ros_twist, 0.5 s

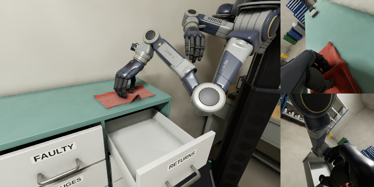R 242 176 1173, -5 34 -94, -12 93 34, 41, tips 15 19 124, 21 75 125, 4 75 125, -13 75 122, -28 77 109. L 510 295 1036, 1 0 -100, -69 -72 -1, 28, tips 15 -25 125, 21 -69 125, 4 -68 125, -12 -66 122, -28 -70 110. Camera 327 814 1285, 20 -88 -42, -97 -24 3

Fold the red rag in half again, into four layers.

right_twist: {linear: {x: 0.000, y: 0.000, z: 0.000}, angular: {x: 0.00, y: 0.00, z: 0.00}}
right_gripper: {position: 0.041}
right_thumb: {thumb_x: 0.000, thumb_y: 0.000, thumb_z: 0.000}
right_index: {index_x: 0.000, index_y: 0.000, index_z: 0.000}
right_middle: {middle_x: 0.000, middle_y: 0.000, middle_z: 0.000}
right_ring: {ring_x: 0.000, ring_y: 0.000, ring_z: 0.000}
right_little: {little_x: 0.000, little_y: 0.000, little_z: 0.000}
left_twist: {linear: {x: 0.000, y: 0.000, z: 0.000}, angular: {x: 0.00, y: 0.00, z: 0.00}}
left_gripper: {position: 0.012}
left_thumb: {thumb_x: -0.001, thumb_y: -0.016, thumb_z: 0.000}
left_index: {index_x: 0.000, index_y: 0.012, index_z: 0.000}
left_middle: {middle_x: 0.000, middle_y: 0.015, middle_z: 0.000}
left_ring: {ring_x: 0.000, ring_y: 0.019, ring_z: 0.000}
left_little: {little_x: 0.002, little_y: 0.018, little_z: 0.000}
